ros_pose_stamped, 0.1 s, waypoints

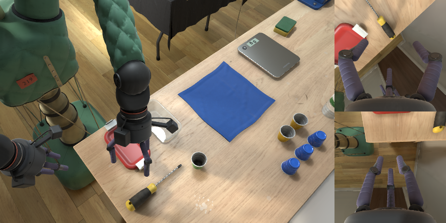R 584 -111 1022, 0 34 -94, 86 48 17, 36. L 718 56 1036, 33 -31 -90, 93 -7 36, 102. Camera 962 -52 1690, -40 35 -84, 65 76 1
right_pose: {position: {x: 0.5839, y: -0.1105, z: 1.0224}, orientation: {x: -0.489, y: -0.855, z: -0.151, w: 0.086}}
right_gripper: {position: 0.0363}
left_pose: {position: {x: 0.7181, y: 0.0563, z: 1.0358}, orientation: {x: 0.731, y: 0.642, z: 0.022, w: 0.228}}
left_gripper: {position: 0.1017}

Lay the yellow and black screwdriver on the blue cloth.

right_pose: {position: {x: 0.5791, y: -0.1366, z: 1.0314}, orientation: {x: -0.490, y: -0.854, z: -0.152, w: 0.090}}
left_pose: {position: {x: 0.7536, y: 0.0241, z: 1.0029}, orientation: {x: 0.739, y: 0.669, z: 0.041, w: 0.066}}
